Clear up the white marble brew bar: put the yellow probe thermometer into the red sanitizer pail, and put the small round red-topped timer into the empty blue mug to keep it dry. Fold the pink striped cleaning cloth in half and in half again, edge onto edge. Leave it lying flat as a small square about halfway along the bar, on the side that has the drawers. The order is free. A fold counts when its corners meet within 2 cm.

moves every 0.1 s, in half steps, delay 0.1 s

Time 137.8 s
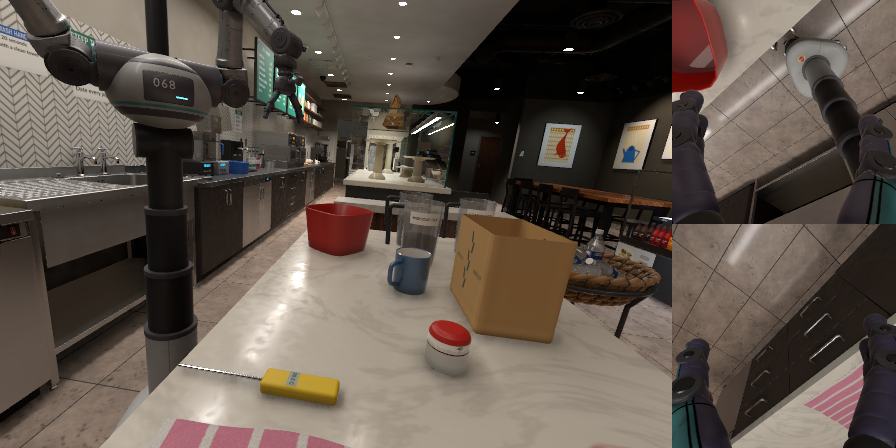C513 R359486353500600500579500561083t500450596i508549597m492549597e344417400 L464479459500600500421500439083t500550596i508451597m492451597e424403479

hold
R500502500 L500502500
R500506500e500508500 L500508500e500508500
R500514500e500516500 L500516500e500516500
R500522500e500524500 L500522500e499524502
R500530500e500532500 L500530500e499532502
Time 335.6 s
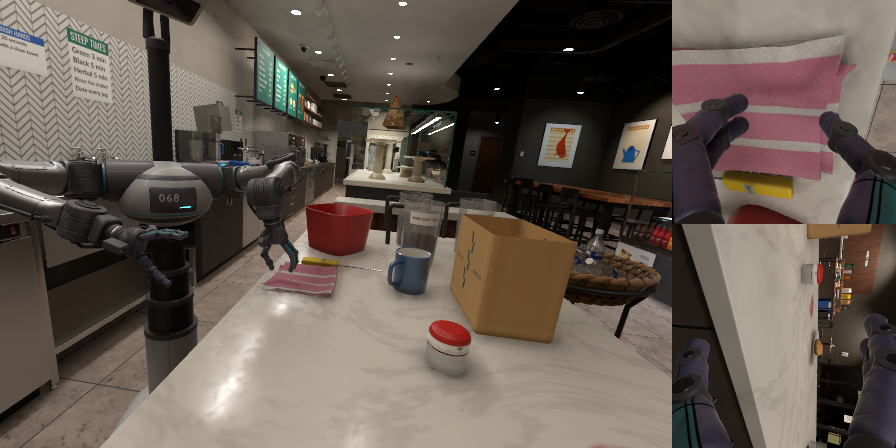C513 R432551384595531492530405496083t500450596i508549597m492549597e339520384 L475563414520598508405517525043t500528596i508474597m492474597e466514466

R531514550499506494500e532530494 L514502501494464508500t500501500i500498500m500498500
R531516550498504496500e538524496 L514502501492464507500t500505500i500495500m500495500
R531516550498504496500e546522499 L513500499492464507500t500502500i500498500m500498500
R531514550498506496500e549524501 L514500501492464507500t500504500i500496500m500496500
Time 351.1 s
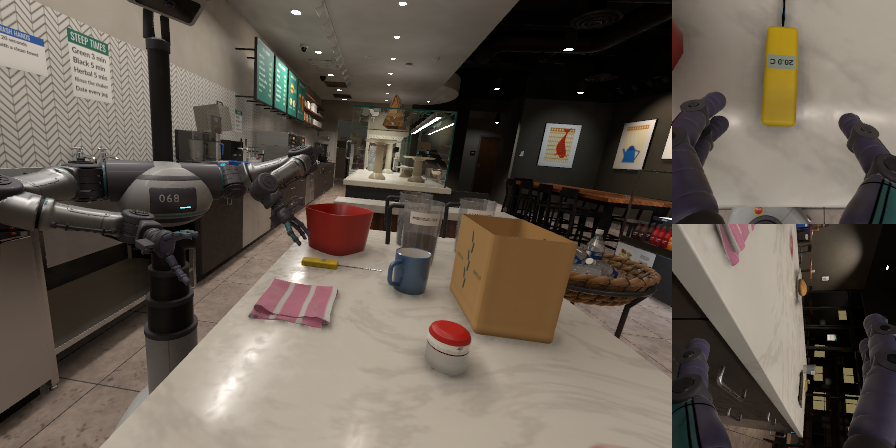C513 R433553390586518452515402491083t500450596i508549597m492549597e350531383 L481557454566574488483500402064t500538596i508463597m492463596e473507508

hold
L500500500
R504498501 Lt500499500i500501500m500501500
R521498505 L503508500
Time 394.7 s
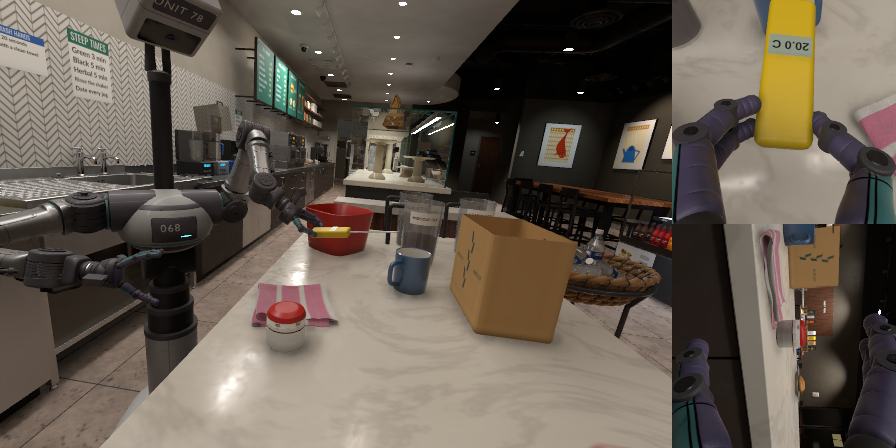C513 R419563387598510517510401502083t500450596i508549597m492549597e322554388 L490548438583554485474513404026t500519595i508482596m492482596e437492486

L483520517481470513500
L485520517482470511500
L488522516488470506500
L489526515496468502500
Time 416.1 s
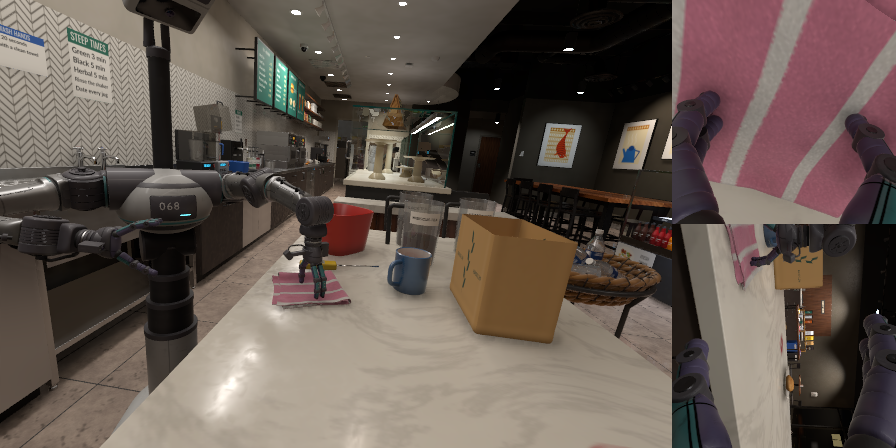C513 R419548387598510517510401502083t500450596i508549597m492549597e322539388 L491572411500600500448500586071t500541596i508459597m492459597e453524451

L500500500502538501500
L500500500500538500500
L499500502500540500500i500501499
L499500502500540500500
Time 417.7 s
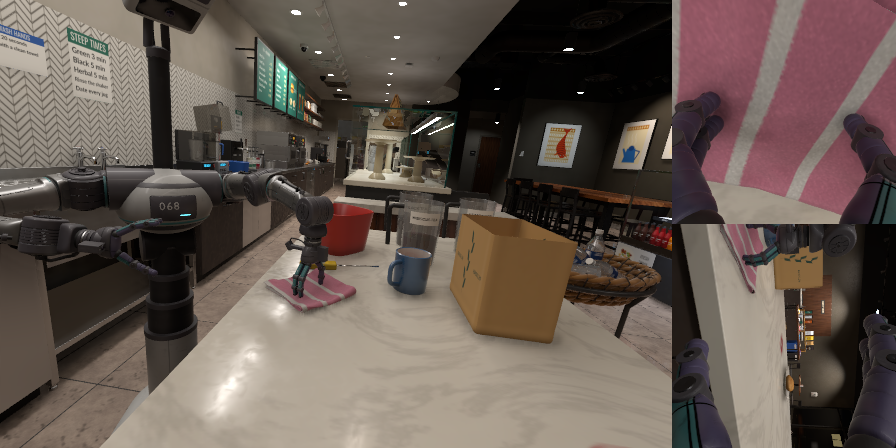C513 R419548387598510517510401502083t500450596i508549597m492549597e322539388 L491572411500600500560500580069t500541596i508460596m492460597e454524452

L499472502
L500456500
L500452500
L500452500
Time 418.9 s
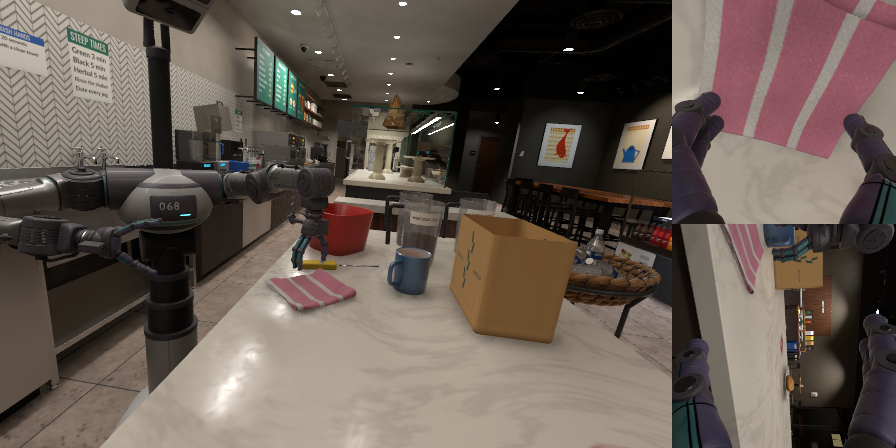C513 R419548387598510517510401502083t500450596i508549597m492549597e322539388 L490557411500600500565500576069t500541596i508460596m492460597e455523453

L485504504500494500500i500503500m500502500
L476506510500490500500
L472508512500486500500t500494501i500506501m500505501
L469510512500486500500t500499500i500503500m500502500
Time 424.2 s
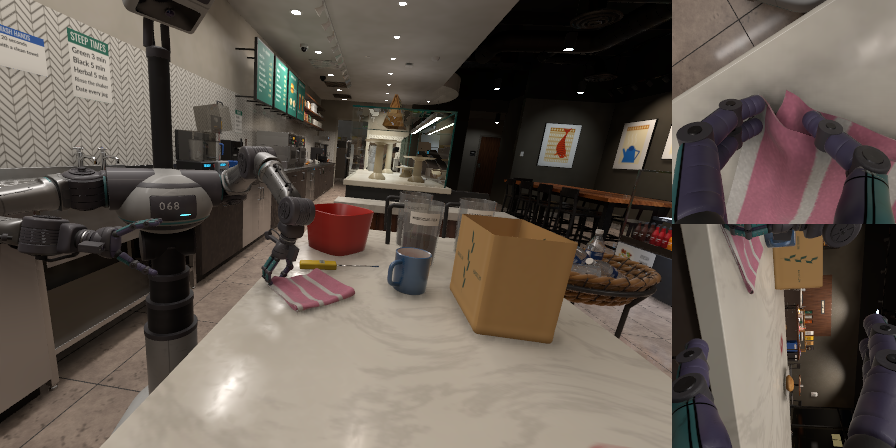C513 R419548387598510517510401502083t500450596i508549597m492549597e322539388 L470572418475596509565510575028t500519595i508482596m492479597e449509454

L502486501t500508500m500497500
L499468502t500502500i500501500m500501500
L499458502t500486498i500509498m500511498
L500460500t500474493i500516495m500519496
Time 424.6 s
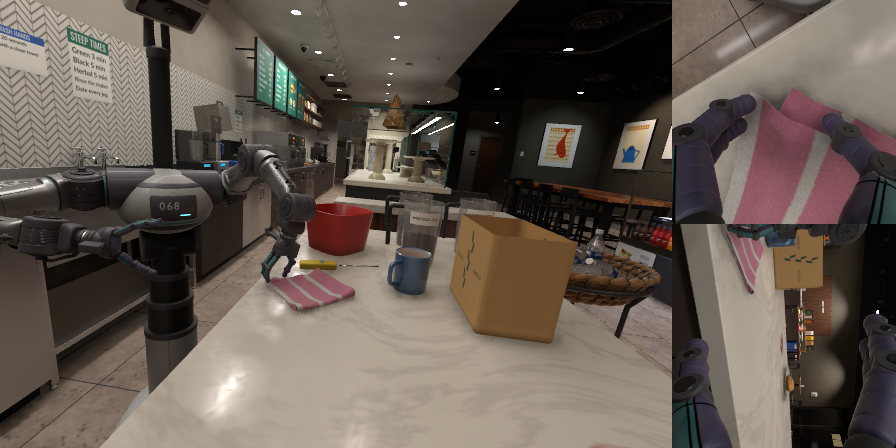C513 R419548387598510517510401502083t500450596i508549597m492549597e322539388 L470568418474596509565510575039t500527595i508480596m492475597e449506456

L500474500t500500501i500498501m500501501
Lt500503502i500496502m500498502
Lt500511504i500490503m500493502
hold
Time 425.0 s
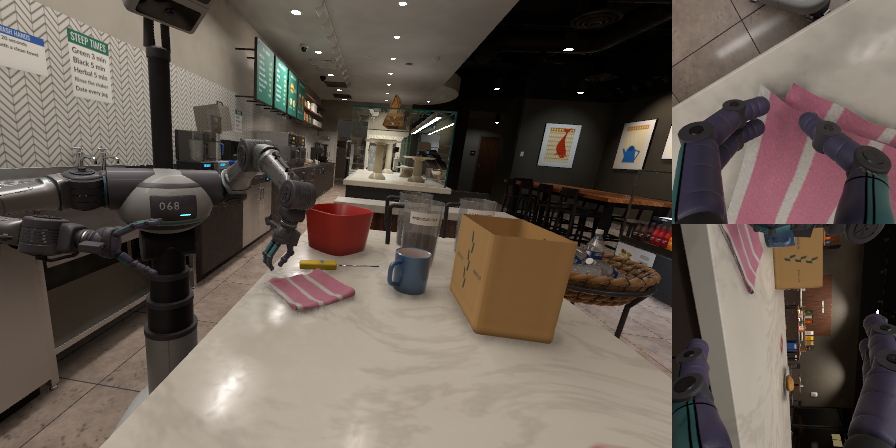C513 R419548387598510517510401502083t500450596i508549597m492549597e322539388 L470564418474596509565510575025t500518596i508483596m492481597e448505456

L500500500
Lt500501500
R504502505499502502500t500503501i500498501m500498501 L503500500501498498500t500502500i500498500m500498500
R512510514499504504500t500509503i500494502m500494502 L510500497501496496500i500498500
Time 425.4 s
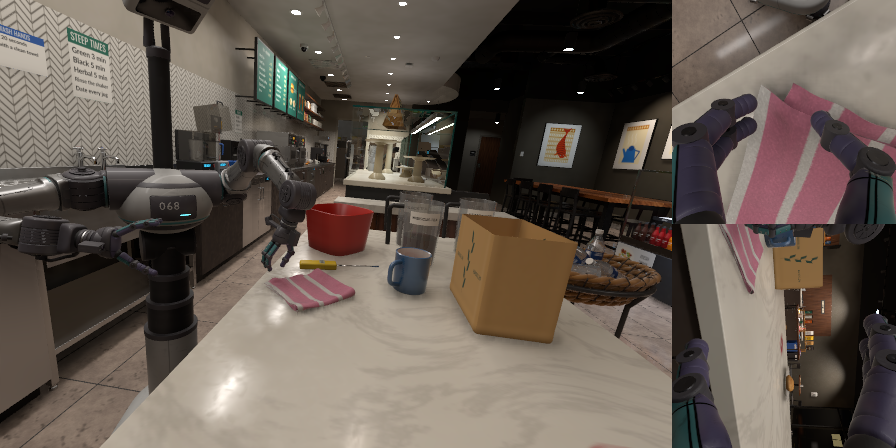C513 R419548387598511517510401502083t500450596i508549597m492549597e322539388 L470564418474596509565510575031t500521596i508479597m492479597e448505456

R521516523501506506500t500503500i500497500m500497500 L515498496498496493500t500503500i500497500m500497500
R526522532500508507500t500504501i500497501m500497501 L519496494496494492500t500504500i500496500m500496500
R528526536499510509500t500513502i500490502m500490502 L523496492497492490500t500502500i500498500m500498500
R530528537500510510500t500499499i500500499m500500499 L525498493497490490500t500504500i500495500m500495500
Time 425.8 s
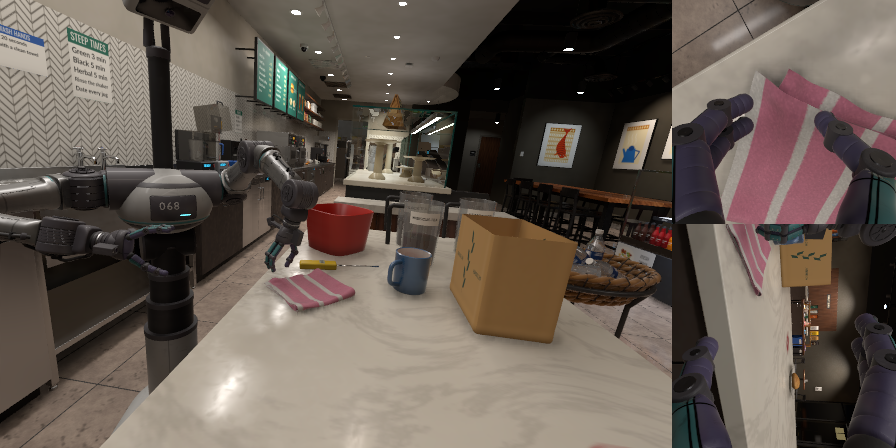C513 R423552392598515512515401501078t500455597i508545598m492545598e328535385 L473563417479598507562508578037t500525596i508476597m492476597e449506456

R531528535500510510500t500500498i500499498m500500498 L525498493497490490500t500502500i500498500m500498500
R530526537500510510500t500497497m500502497 L523498492497490490500t500505500i500495500m500495500
R530526537500510510500i500499499m500499499 L523498492498492489500t500502500i500498500m500498500
R530528537500510510500t500503499i500496499m500496499 L523498492498492489500t500505500i500495500m500495500
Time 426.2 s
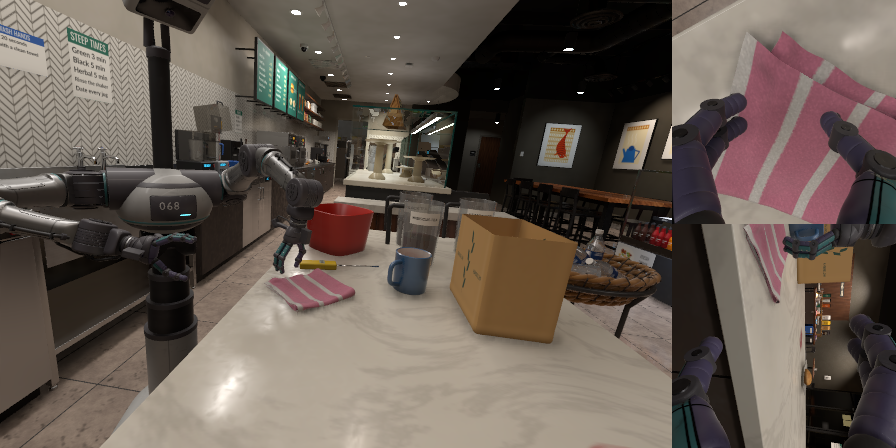C513 R429557399598521506521402500073t500458597i508542597m492542597e336531384 L478563416485599504558506582043t500527596i508474597m492473597e450508455

R531528535499510509500t500505500i500495500m500495500 L523498492499492492500t500502500i500498500m500498500
R531526535499508509500i500495500m500495500 L525498493499490492500t500505500i500495500m500495500
R530526537500508510500i500495500m500495500 L525500493497492490500t500503500i500497500m500497500
R530526537501510508500t500502500i500495500m500495500 L523502492497492490500t500505500i500494500m500494500
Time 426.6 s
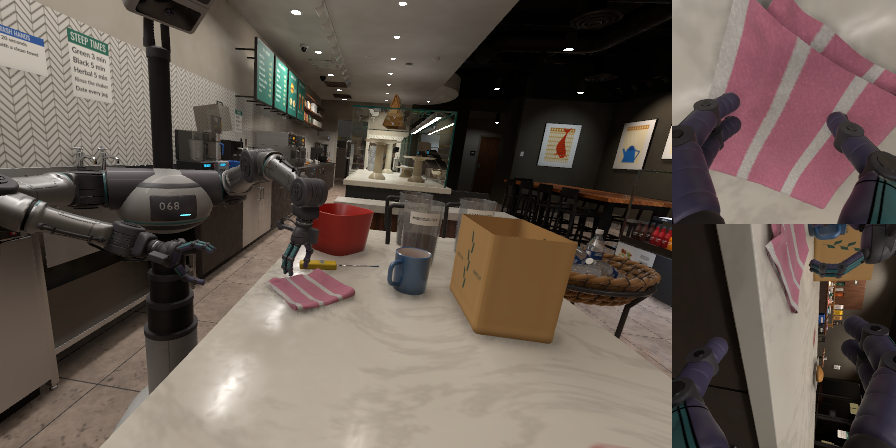C513 R435563406596528499528404499064t500462596i508537597m492538597e349529383 L483563414491600503552502585050t500531597i508470597m492470597e451511455

R528528536501510508500t500505500i500495500m500495500 L520504493497492490500t500502500i500497500m500498500
R528528536500510510500t500502500i500495500m500495500e561516515 L516508495497492490500t500505500i500495500m500495500
R528524533499510509500t500502500i500495500m500495500e557516517 L512512497499494492500t500506500i500494500m500494500
R524520528500508507500t500502500i500496500m500496500e547508514 L510516497
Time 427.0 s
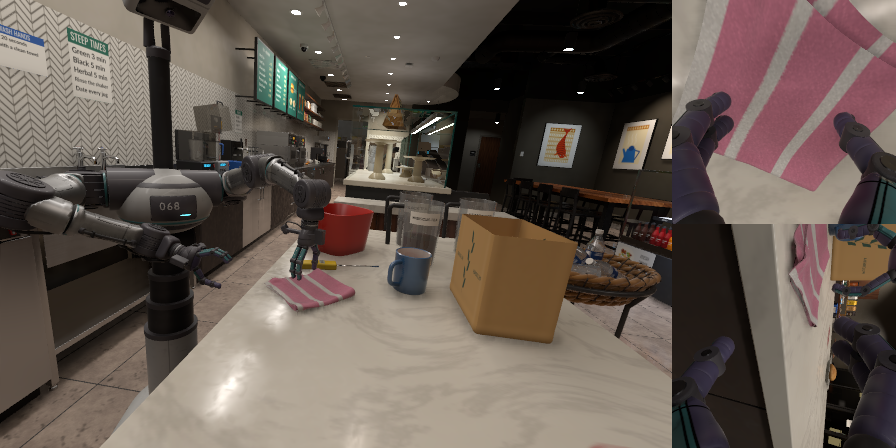C513 R442570415593535491535406496054t500466596i508531597m492531597e365532387 L488564413499600500547500588061t500536597i508464597m492464597e452515454

R516512519t500503500m500497500 L507520498
R506506509t500504500 L503528500
Rt500504500 L500530500
Rt500504500i500496500m500496500 L500524500
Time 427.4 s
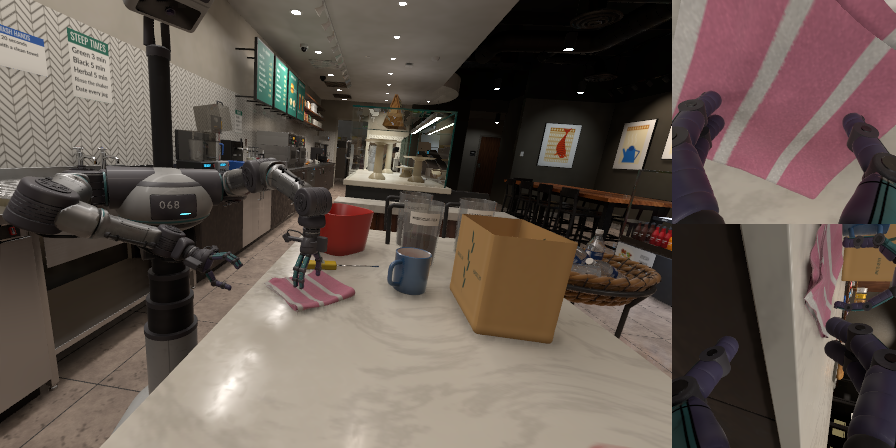C513 R445573418592538489537407496048t500469596i508528597m492528597e369532388 L490569412500600501546499589069t500540597i508460597m492460597e453518453

Rt500512499i500489499m500489499 L494516501
Rt500501500i500501500m500501500 L486508502
Ri500503500m500503500 L478502503
L469500505
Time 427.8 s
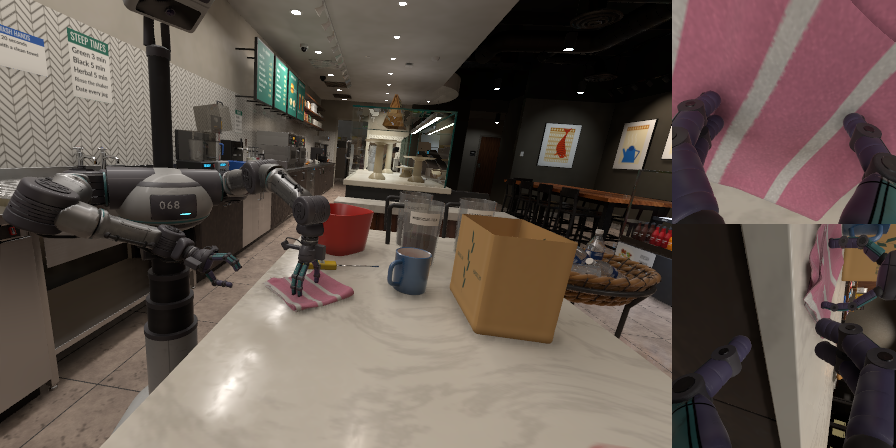C513 R445572418592537489537407496035t500476596i508522596m492522596e369532388 L488572412500600500546500589070t500541597i508460597m492460597e452517453

L465500507t500500499i500500499e470466498
L462500507
L466500505
L472500504
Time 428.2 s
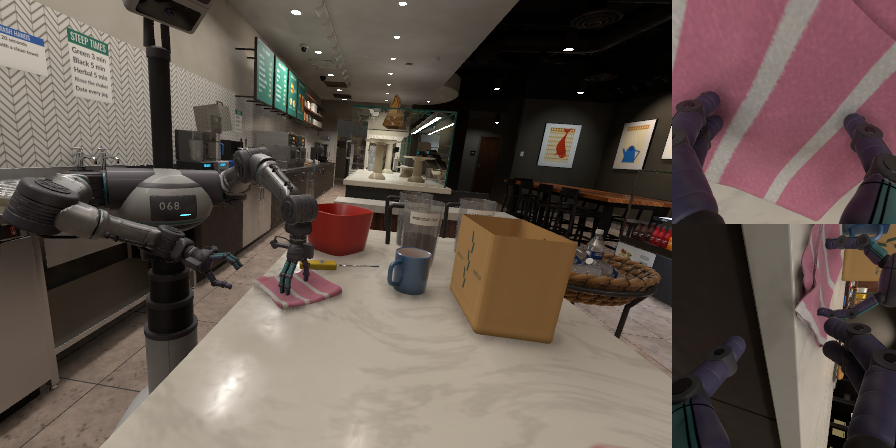C513 R445572418592537489537407496045t500472596i508528597m492527597e369533388 L481572413500600500546500589070t500541596i508460596m492460597e446508452

L483494503
L492480501m500500499
L499466502i500500501
L505456504
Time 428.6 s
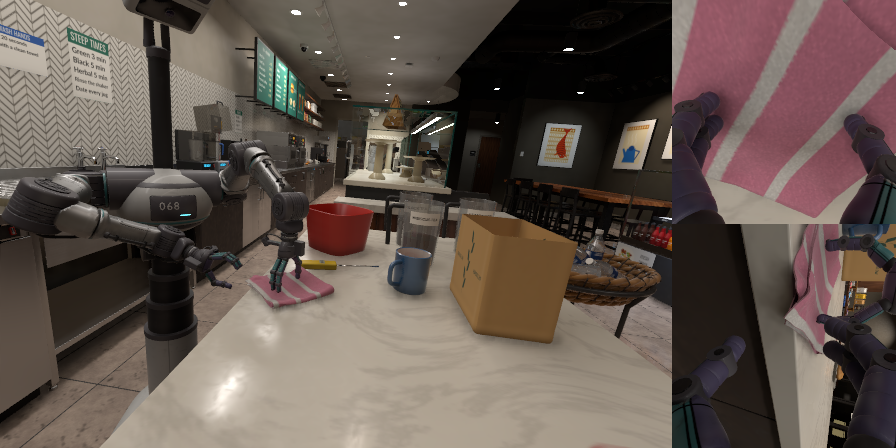C513 R445572418592537489537407496045t500472596i508528597m492528597e369533388 L477570414500600500546500589070t500541596i508460596m492460597e444505453

L517456510m500500501
L533464522
L549472531m500500501
L559478538
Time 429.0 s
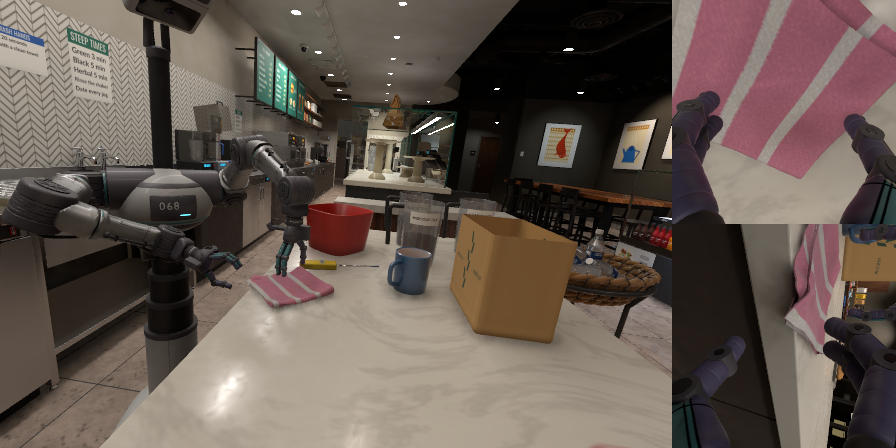C513 R445572418592537489537407496045t500472596i508528597m492528597e369533388 L481562416500600500546500589070t500541596i508459597m492459597e445503455

L559484538
L552488533500498500500
L535492523
hold
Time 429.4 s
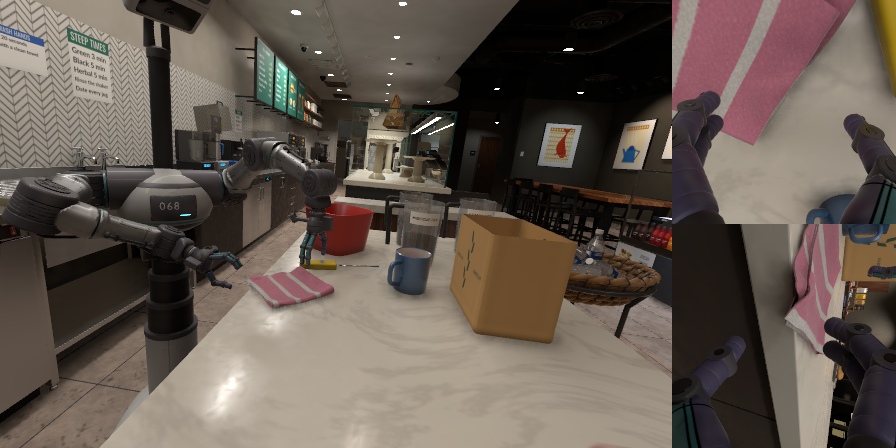C513 R445572418592537489537407496045t500472596i508528597m492528597e369533388 L494558425500600500546500589070t500541596i508460597m492460597e453504461

L503498502
hold
hold
R498506499499502492500
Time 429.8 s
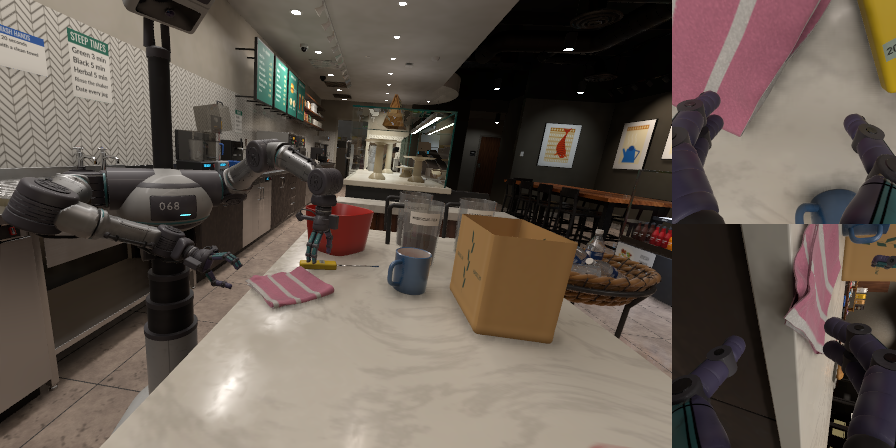C513 R445572418592537489537407496045t500472596i508528597m492528597e369533388 L495558425500600500546500589070t500541596i508460597m492460597e453504461

R496512495496502482500
R493520492496500472500
R493524492495500466500
R493526490496500465500
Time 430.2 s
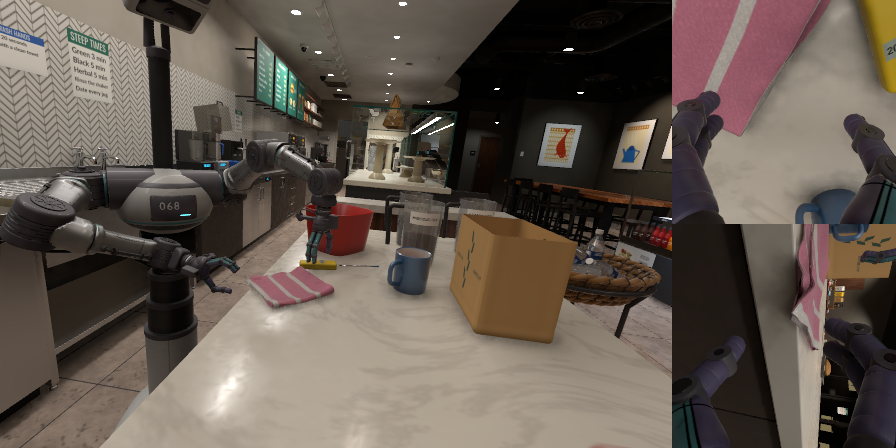C513 R444576417597523487523403497045t500472596i508528597m492528597e367540388 L495558425500600500546500589070t500541596i508460597m492460597e453504461

R491526491494500464500
R491526491494500464500
R493524492494500464500
R493524492494500464500
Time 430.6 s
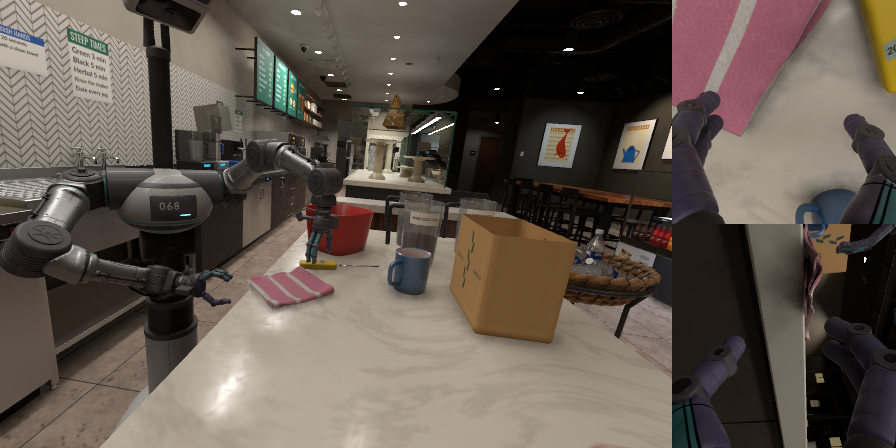C513 R443581414599493487493400501045t500472596i508528597m492528597e362556390 L495558425500600500546500589070t500541596i508460597m492460597e453504461

R493524492494500464500
R493522492495498469500
R495516496497498478500
R497508498497500488500
